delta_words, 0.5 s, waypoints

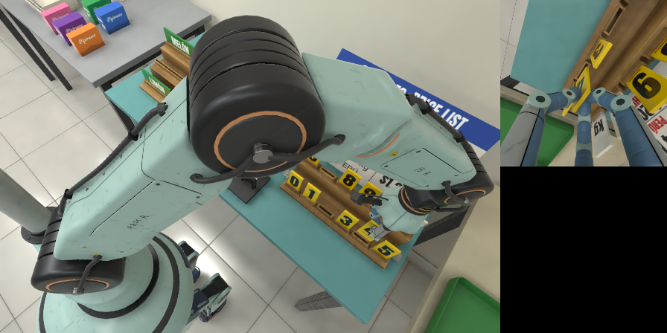R 304 590 186, 0 100 0, 67 0 74, 0, tips 0 -11 146, 4 5 145, -6 5 144. Base. Camera 1561, 2 87 50, 100 -2 0

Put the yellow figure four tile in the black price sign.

R left 96 up 25 away 17 tipnear 2 tipright 2 open 34t500529480i469480468m530481470 B500500500
